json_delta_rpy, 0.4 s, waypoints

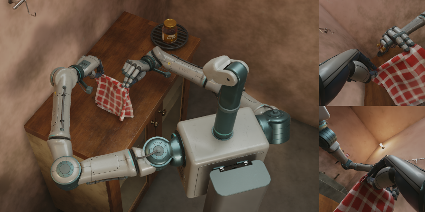R 432 228 1069, -56 76 -33, -23 24 94, 0, tips 16 43 122, 22 56 121, 7 53 125, -8 29 64, -17 31 56. L 516 317 1074, 30 -29 -91, -64 65 -42, 0, tips 18 -43 122, 23 -57 122, 6 -51 123, -8 -29 64, -17 -31 56. Camera -656 421 2358, 59 -18 -79, -27 -96 1

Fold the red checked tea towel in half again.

{"right": {"position": {"x": 1.9, "y": -0.5, "z": 2.0}, "rotation": {"roll": 3.4, "pitch": 3.1, "yaw": 0.1}, "thumb": {"thumb_x": 2.8, "thumb_y": 25.8, "thumb_z": -13.6}, "index": {"index_x": -1.1, "index_y": -7.8, "index_z": -2.7}, "middle": {"middle_x": -2.0, "middle_y": -17.6, "middle_z": -9.7}, "ring": {"ring_x": -0.6, "ring_y": -0.3, "ring_z": -1.1}, "little": {"little_x": 1.0, "little_y": 0.1, "little_z": 0.8}}, "left": {"position": {"x": -0.2, "y": 0.7, "z": 1.0}, "rotation": {"roll": -8.8, "pitch": -8.6, "yaw": 1.2}, "thumb": {"thumb_x": 1.7, "thumb_y": -28.1, "thumb_z": -15.3}, "index": {"index_x": -2.1, "index_y": 10.0, "index_z": -3.0}, "middle": {"middle_x": -1.4, "middle_y": 14.3, "middle_z": -8.4}, "ring": {"ring_x": -0.8, "ring_y": -0.6, "ring_z": -0.7}, "little": {"little_x": 0.5, "little_y": 0.0, "little_z": 2.0}}}
